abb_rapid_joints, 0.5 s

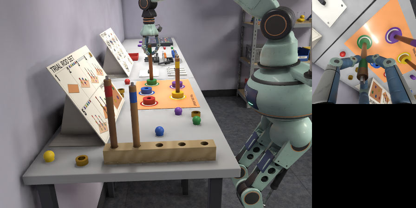R joints 32 40 73 5 61 -144, 506 -315 172, 1 1 -100, -35 94 1, 13, tips 0 -16 144, 12 7 144, -12 7 144. Torso joints 285. Base. Camera 470 1145 433, 1 -94 -35, -100 0 -4
MoveAbsJ [31.8,39.8,73.5,5.1,60.6,-144.4], vmax, fine, tool0;
g_MoveTo 13.1;
Set_thumb [0.0,-16.1,144.3];
Set_index [11.9,6.8,143.8];
Set_middle [-12.1,6.9,143.7];
Set_torso [284.6];
Set_base [0.0,0.0,0.0];

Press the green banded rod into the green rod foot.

MoveAbsJ [31.8,40.3,74.1,5.1,59.4,-144.5], vmax, fine, tool0;
g_MoveTo 0.0;
Set_thumb [0.0,5.3,131.8];
Set_index [-13.3,-8.1,124.7];
Set_middle [13.7,-8.1,123.8];
Set_base [0.1,-0.1,0.0];
